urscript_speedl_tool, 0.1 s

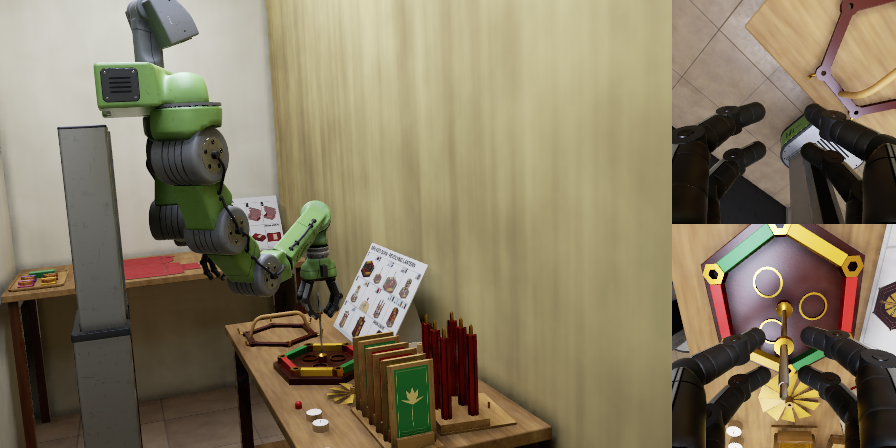R -67 481 1737, -1 100 0, 93 0 36, 27, tips 18 -22 147, 18 21 147, -18 19 147, -18 -20 147. L -395 441 2101, 0 100 0, 89 0 -46, 30, tips 18 23 147, 18 -23 147, -18 -23 147, -18 23 147. Base. Camera 642, -1 14 99, 100 6 0

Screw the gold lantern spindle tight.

speedl(in_tool([-0.002, 0.005, 0.007, 0.01, 0.00, -0.34]), a=5) # right
rq_move(175) # right
set_thumb([0.000, 0.000, 0.000]) # right
set_index([0.000, -0.022, 0.003]) # right
set_middle([0.000, 0.000, 0.000]) # right
set_ring([0.000, 0.000, 0.000]) # right
speedl(in_tool([0.000, 0.000, 0.000, 0.00, 0.00, 0.00]), a=5) # left
rq_move(194) # left
set_thumb([0.000, 0.000, 0.000]) # left
set_index([0.000, 0.000, 0.000]) # left
set_middle([0.000, 0.000, 0.000]) # left
set_ring([0.000, 0.000, 0.000]) # left
set_base([0.000, 0.000, 0.00])
